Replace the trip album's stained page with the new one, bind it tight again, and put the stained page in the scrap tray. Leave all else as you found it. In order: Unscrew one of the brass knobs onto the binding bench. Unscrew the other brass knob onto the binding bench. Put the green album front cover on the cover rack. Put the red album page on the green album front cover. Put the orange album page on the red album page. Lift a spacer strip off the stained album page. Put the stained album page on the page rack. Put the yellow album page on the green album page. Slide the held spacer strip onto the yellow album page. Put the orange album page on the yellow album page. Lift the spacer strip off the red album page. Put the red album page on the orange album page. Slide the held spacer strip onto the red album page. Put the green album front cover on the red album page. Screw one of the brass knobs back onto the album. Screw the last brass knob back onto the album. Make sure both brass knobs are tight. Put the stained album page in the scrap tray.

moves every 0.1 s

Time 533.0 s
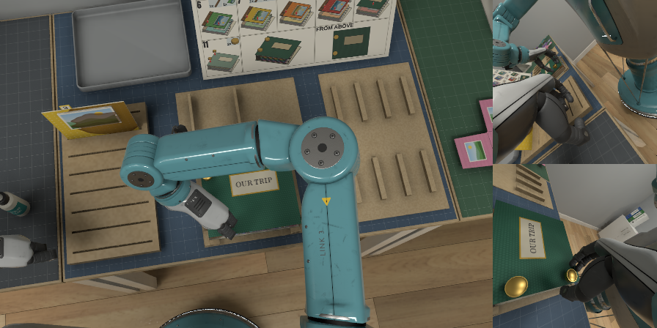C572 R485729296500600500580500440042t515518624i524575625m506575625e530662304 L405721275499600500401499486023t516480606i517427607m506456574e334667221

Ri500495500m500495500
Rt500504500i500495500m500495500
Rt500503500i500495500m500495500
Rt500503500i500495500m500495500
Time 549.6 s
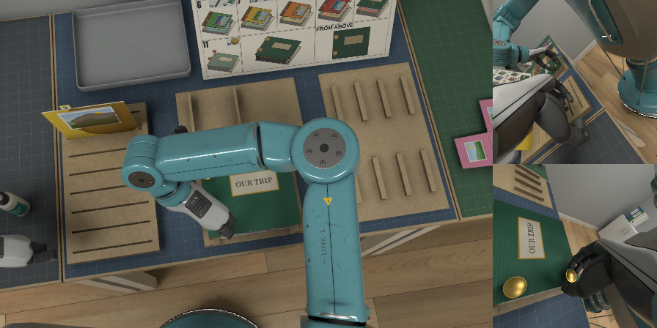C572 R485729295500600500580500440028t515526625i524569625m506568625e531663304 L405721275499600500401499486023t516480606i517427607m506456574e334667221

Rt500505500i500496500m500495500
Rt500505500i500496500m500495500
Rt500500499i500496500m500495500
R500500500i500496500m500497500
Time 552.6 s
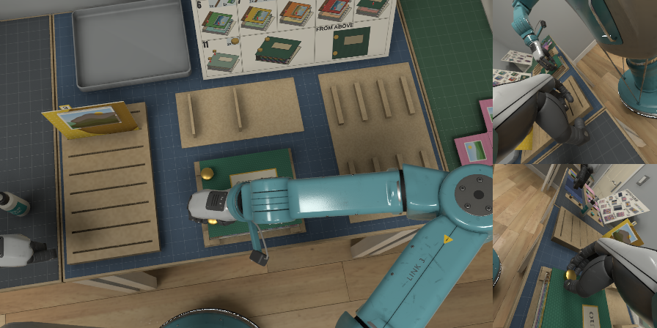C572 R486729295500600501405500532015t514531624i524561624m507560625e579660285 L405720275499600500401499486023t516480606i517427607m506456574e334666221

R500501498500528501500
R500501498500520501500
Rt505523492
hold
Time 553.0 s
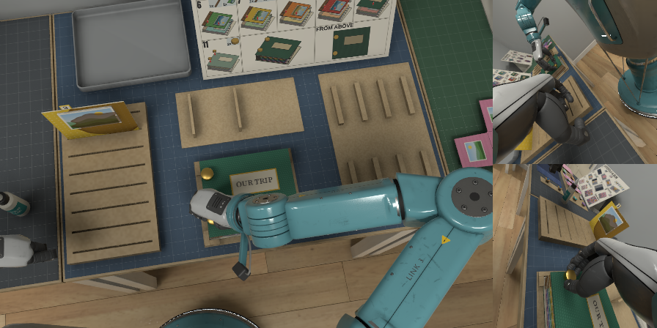C572 R487729295499600501415499553015t514531624i524561624m507560625e579665285 L405721275499600500401499486023t516480606i517427607m506456574e334666221

hold
Rt502512497i499494499m499494498
Rt499500500i500499500m500499500
Rt500499500i500501500m500501500
Rt500499500i500502500m500502500
Rt500499500i500502500m500502500
Rt500498500i500503500m500502500
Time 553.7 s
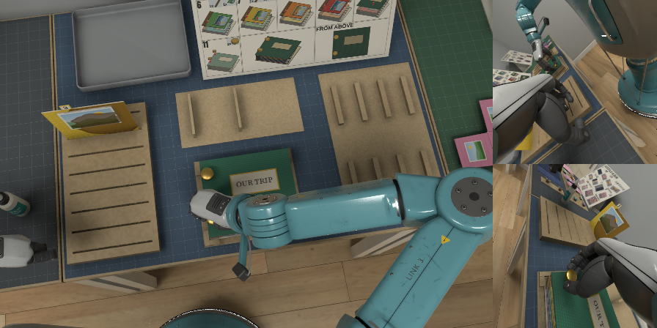C572 R486729295499600501415499553020t513528624i524564625m507563626e579665286 L405721275499600500401499486023t516480606i517427607m506456574e334666221

Rt501491500i500509500m500511499
Rt501489500i500510500m500515499
Rt501492500i500508500m500512499
Rm500504500
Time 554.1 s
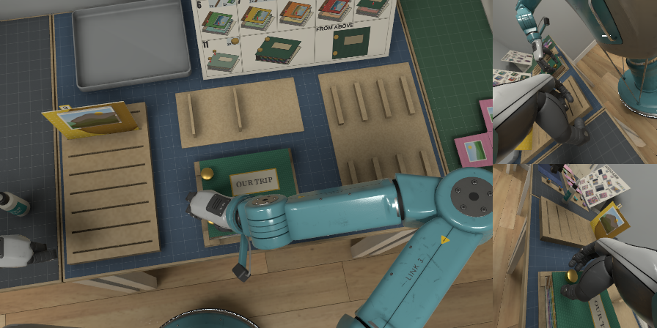C572 R486729295499600501415499553041t514519624i524574625m507577625e579665286 L405720275499600500401499486023t516480606i517427607m506456574e334666221

Rt501499500i500502500
hold
R500499500500495500500m500499500
R500500500500486499500
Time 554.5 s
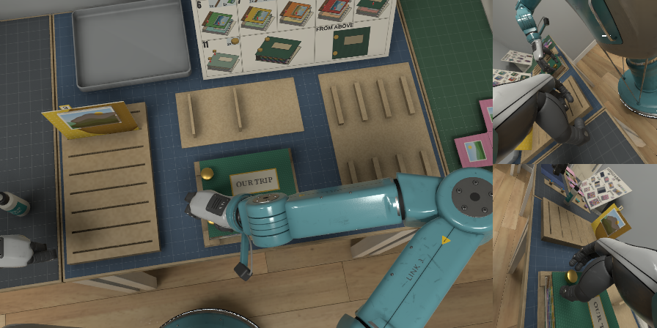C572 R486729295500600501412499548043t515518624i524575625m507576625e579665285 L405721275499600500401499486023t516480606i517427607m506456574e334666221

R500501500500477499500
R500500500500471500500e498484500
R500500501500467500500
R500499502500466500500
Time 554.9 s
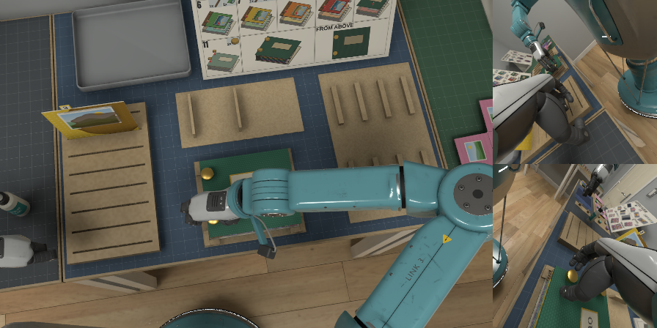C572 R487729295500600501400500506043t515518624i524575625m507576625e578659286 L405721275499600500401499486023t516480606i517427607m506456574e334667221

R500499501500465500500e490498508
R500500500500463500500
R499500500500459500500
R499500499500455500500e476514518
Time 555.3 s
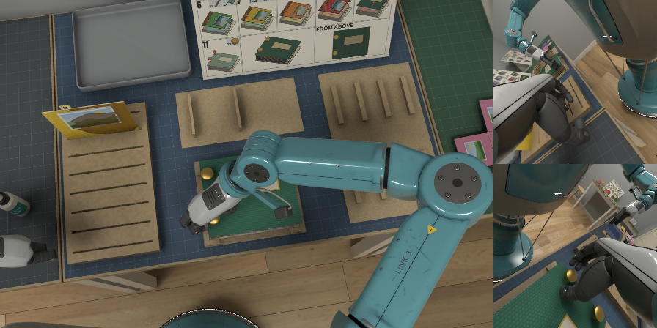C572 R486729296500600501412500452043t515518624i524575625m507576625e573662290 L405721275499600500401499486023t516480606i517427607m506456574e334667221

R499500500500454501500
R499500500500454500500e466507519
R500500500500454500500
R499500500500453500500e460501517
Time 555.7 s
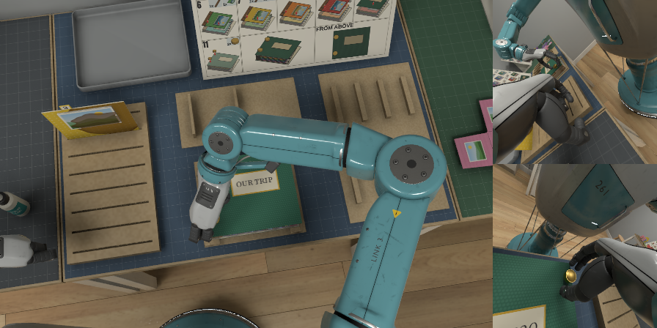C572 R486729296498600500462499407043t515518624i524575625m507576625e560665298 L405721275499600500401499486023t516480606i517427607m506456574e334667221

R499500500500454499500
R499500501501454499500
R500500500501454500500e462498508
R500500500501454500500
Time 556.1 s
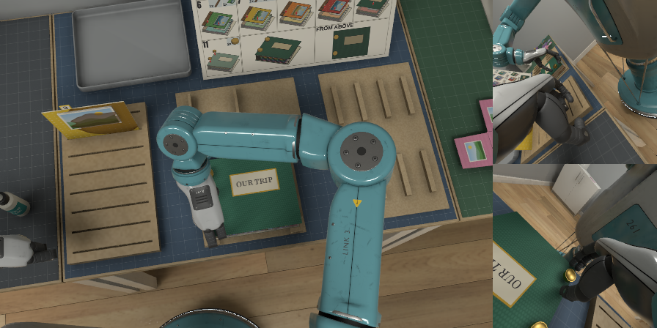C572 R486729295499600499529500404043t515518624i524575625m507576625e543666303 L405720275499600500401499486023t516480606i517427607m506456574e334667221

R500500500501454499500e467495504
R500501500501457499500
R500500500501466499500e479490501
R500499500500476500500e484484499
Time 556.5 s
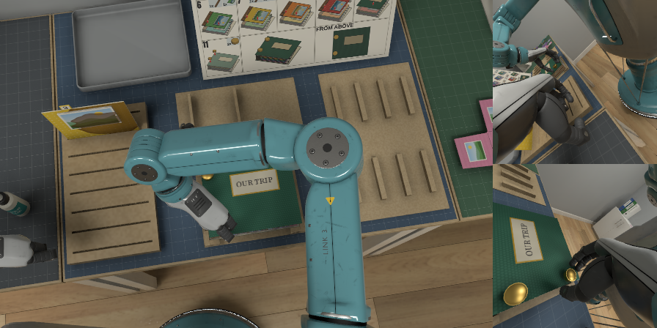C572 R485729295500600500576500435043t515518624i524575625m507576625e532663304 L405721275499600500401499486023t516480606i517427607m506456574e334667221

R500500500500488500500
hold
hold
hold
Rt500501500
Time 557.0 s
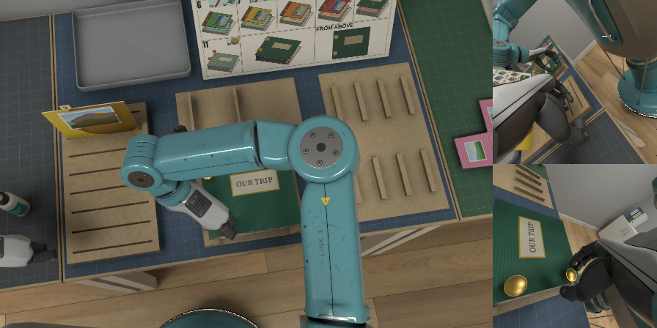C572 R485729295500600500580500440043t515518624i524575625m507576625e530661304 L405721275499600500401499486023t516480606i517427607m506456574e334667221

Rt500505500i500496500m500496500
hold
Ri500496500m500496500
Rt500503500i500496500m500496500
Rt500503500i500496500m500496500
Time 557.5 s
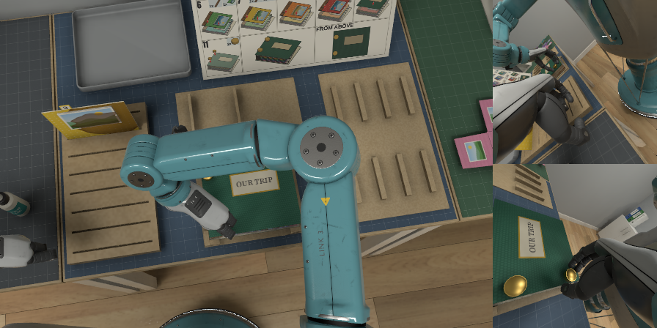C572 R485729295500600500580500440033t515523624i524571625m507571625e530661304 L405721275499600500401499486023t516480606i517427607m506456574e334667221

Rt500503500i500496500m500496500
Rt500503500i500496500m500496500
Rt500503500i500496500m500496500
Rt500503500i500496500m500496500
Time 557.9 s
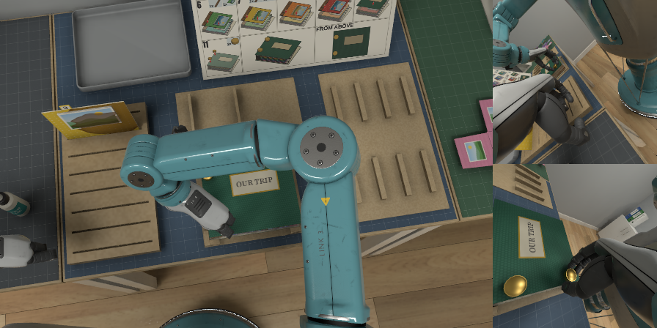C572 R485729295500600500580500440025t515526624i524566625m507566625e530661304 L405721275499600500401499486023t516480606i517427607m506456574e334667221

Rt500504500i500496500m500496500
Ri499500500m500496500
Rt500504500m500501500
Rt500501500i499498500m500499500
Rt501510497i499493498m499495498
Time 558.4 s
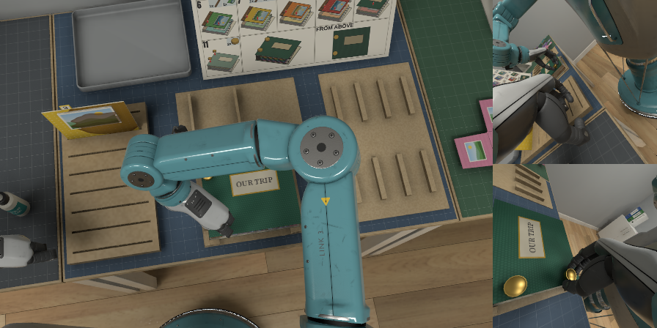C572 R485729295500600500580500440019t516530624i523564625m507564625e530661304 L405721275499600500401499486023t516480606i517427607m506456574e334667221

Rt502519494i499488497m499489496
Rt502524491i498486495m499488494
Rm500489495
Rm500488495
Ri498487496
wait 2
R500500500500509500500
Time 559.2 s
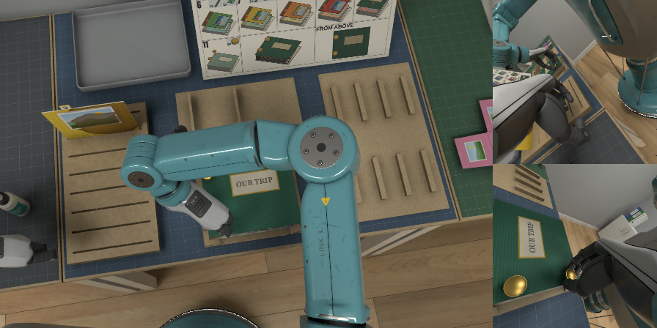C572 R485729295500600500579500439016t515531624i524563625m507562625e530661304 L405720275499600500401499486023t516480606i517427607m506456574e334667221

R500500500500520500500
R500500500500532500500e517501500
R500500500500541500500
R501500500500545500500e531502497
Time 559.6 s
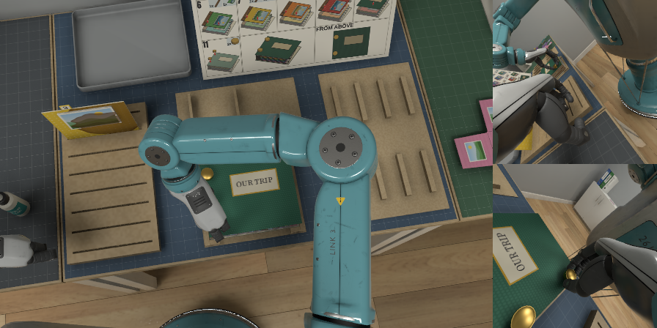C572 R485729296500600500540500408016t515531624i524562625m507562625e536662304 L405721275499600500401499486023t516480606i517427607m506456574e334667221

R501500500500546501500
R501500500500546501500e537500492
R500500499499546501500
R500500499499546500500e538497487
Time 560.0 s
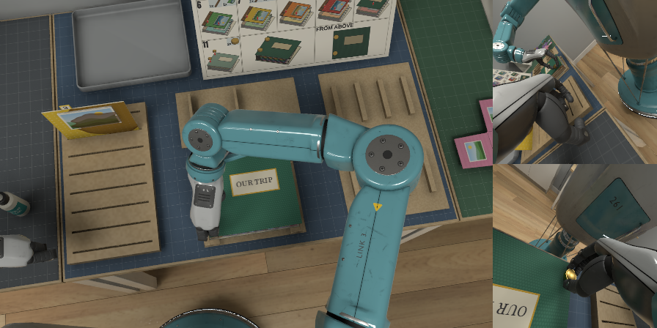C572 R486729296499600500473500404016t515530624i524562625m507561624e552662301 L405721275499600500401499486023t516480606i517427607m506456574e334667221

R500500499500546500500 Le500502500
R501500499500546500500
R501500499500545501500e535492481
R501500499500545501500
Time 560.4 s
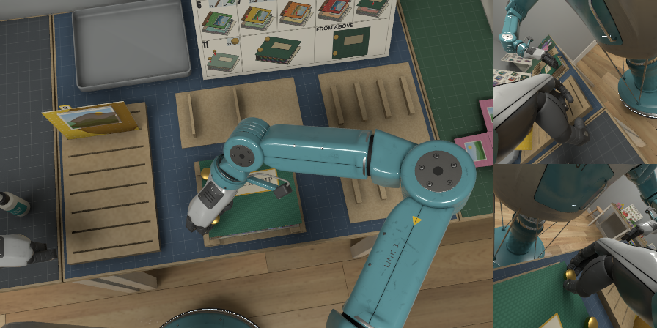C572 R486729296499600501419500442016t514530624i524562625m507561624e567660294 L405720275499600500401499486023t516480606i517427607m506456574e334667221

R501500499500545500500t504525491m499490496e523481482
R500500499500539500500
R500500499500531500500
R501500498500528500500
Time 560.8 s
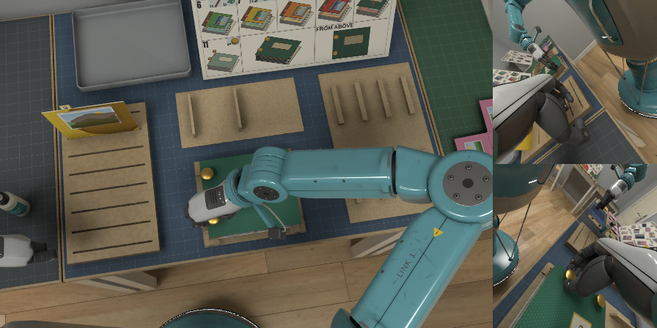C572 R486729296500600501400500493016t514531624i524562625m507561625e573651288 L405720275499600500401499486023t516480606i517427607m506456574e334668221

R501500497500527500500e503488494
R500501497500526500500e509510496
R500501497500526500500e513527498 Le500499500
R500500498500526500500e510530499
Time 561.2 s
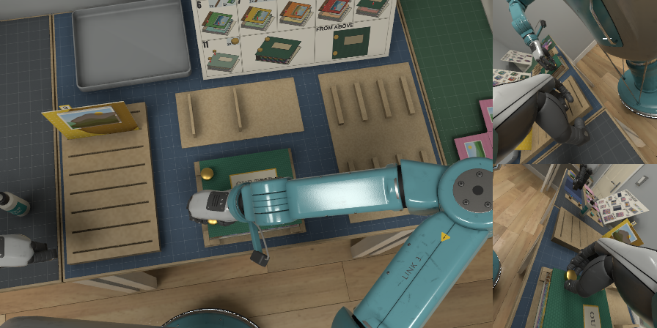C572 R486729295500600500405500531016t513531624i524561625m507562625e577654286 L405720275499600500401499486023t516480606i517427607m506456574e334669221

R500500498501525500500
R499500498501521500500
R499500499t507524491m499488495
R499500499500503499500
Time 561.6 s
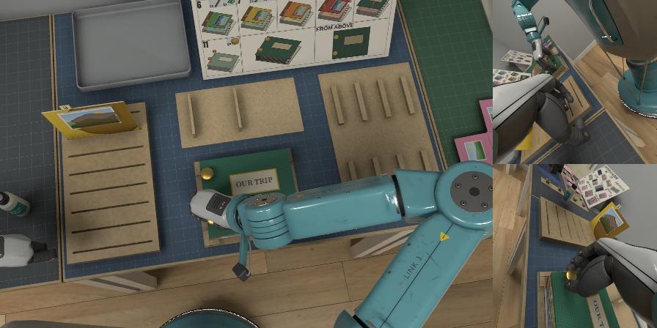C572 R486729295499600501415499553016t513531624i524561625m506562625e578660286 L405721275499600500401499486023t516480606i517427607m506456574e334667221

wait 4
Rt505520493i499491497m500491496
Rt502508498i500496499m500496499
R499500498t500499500i500501500m500501500
Rt500499500m500501500
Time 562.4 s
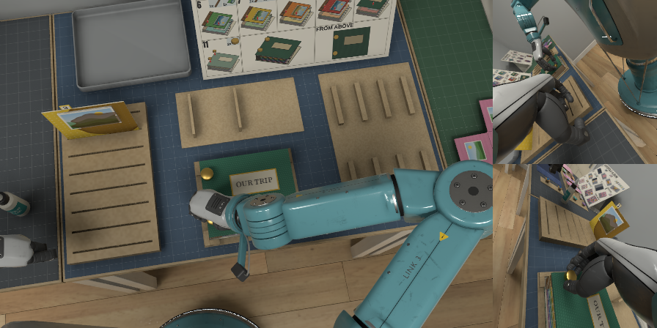C572 R486729295499600500415499553019t513529624i524562625m506563626e577660287 L405721275499600500401499486023t516480606i517427607m506456574e334667221

Rt501499500i499502500m500502500
Rt500498500i500503500m500502500
Rt500495500i500506500m500505500
Rt501490500i500511500m500511499
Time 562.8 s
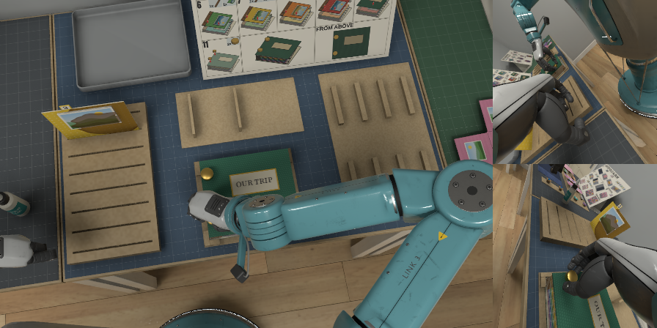C572 R486729294500600500415500553027t514526624i524567625m506568626e577660287 L405721275499600500401499486023t516480606i517427607m506456574e334667221

Rt501491500i500510500
Rm500506500
hold
hold
R500500500500499500500
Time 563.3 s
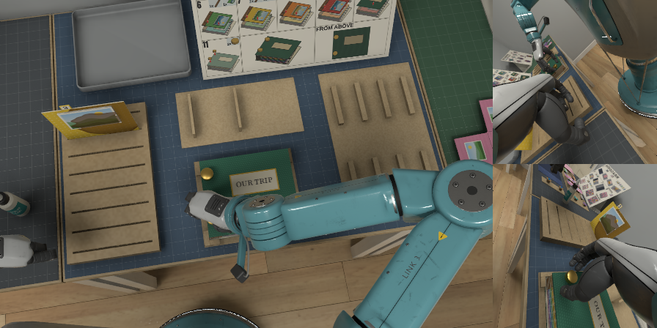C572 R486729294500600501415500553042t515518624i524575625m506576625e577660287 L405721275499600500401499486023t516480606i517427607m506456574e334667221

R500501500500492500500
R501501500500482500500
R501500500500475500500e500483497
R500500501500473500500e493475500 Le500501500
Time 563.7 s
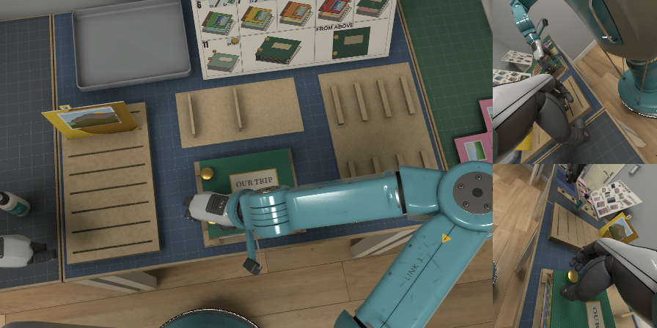C572 R487729294500600501405500532042t515518624i524575625m506576625e577656286 L405721275499600500401499486023t516480606i517427607m506456574e334668221

R499500502500472500500e491481502
R499498501501471500500e495499503 Le501495500
R500501500500469500500e500522506
R500502501499468500500
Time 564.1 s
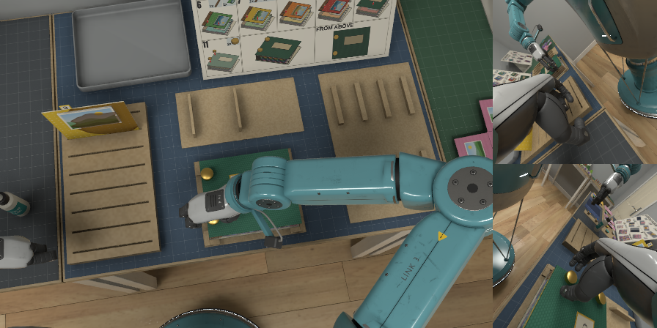C572 R486729295500600501400500491042t515518624i524575625m506576625e575656287 L405721275499600500401499486023t516480606i517427607m506456574e334667221

R500500500500463500500
R500499499500457500500
R499500500500454500500
R499500501500454500500
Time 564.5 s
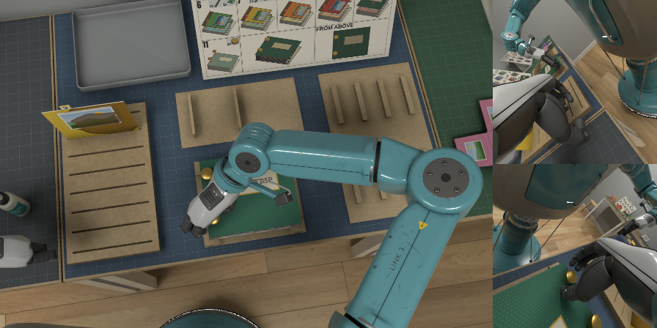C572 R486729295500600501423500436042t515518624i524575625m506576625e568664294 L405720275499600500401499486023t516480606i517427607m506456574e334668221

R499500500500454500500e464505518
R500499500500454500500
R500500500500454500500
R500501500501454500500e460500513
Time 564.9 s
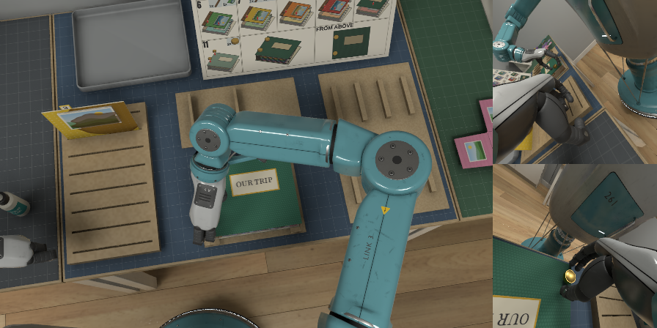C572 R486729295498600499480499402042t515518624i524575625m506576625e553666301 L405721275499600500401499486023t516480606i517427607m506456574e334667221

R499501500501454499500e460493510
R499500500501454499500e461490507
R500500500501454499500
R500500500501454500500e470495503
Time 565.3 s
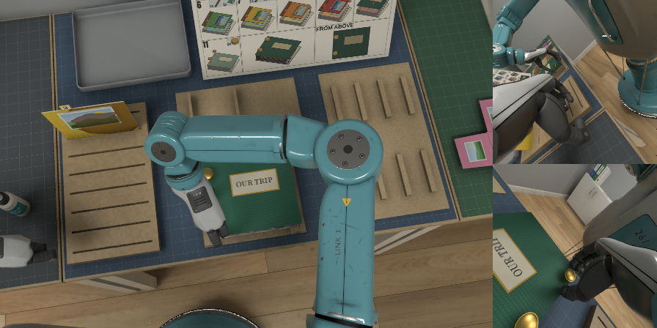C572 R485729295499600499546500411042t515518624i524575625m506576625e537664304 L405720275499600500401499486023t516480606i517427607m506456574e334667221

R499500500500462500500
R499500500500472500500
R500500500501484500500
R500500500501494500500
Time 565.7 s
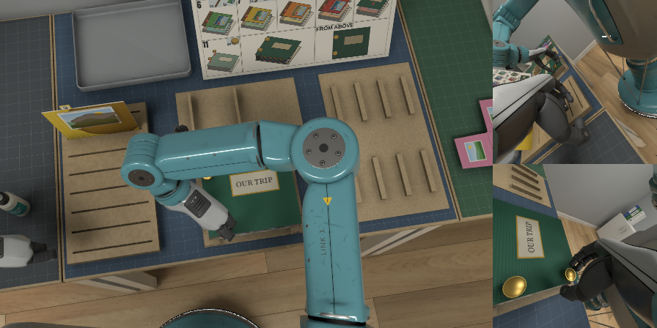C572 R485729295499600499579500439042t515518624i524575625m506576625e530663304 L405720275499600500401499486023t516480606i517427607m506456574e334667221

R500500500
hold
R500500500500500500500
Rt500505500i500496500m500495500
Ri500495500
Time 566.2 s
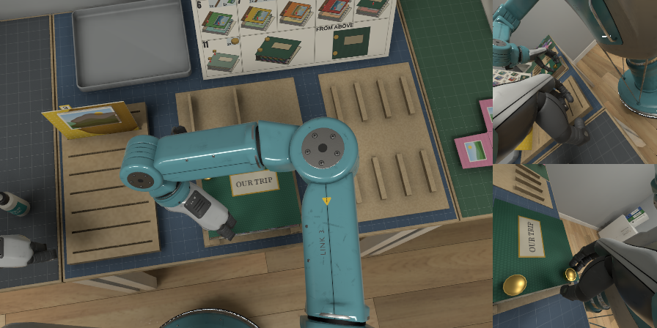C572 R485729295499600500580500440038t515520624i524573625m506573625e530663304 L405721275499600500401499486023t516480606i517427607m506456574e334667221

Rt500505500i500495500m500495500
Rt500504500i500495500m500495500
Rt500503500i500495500m500495500
Rt500503500i500495500m500495500
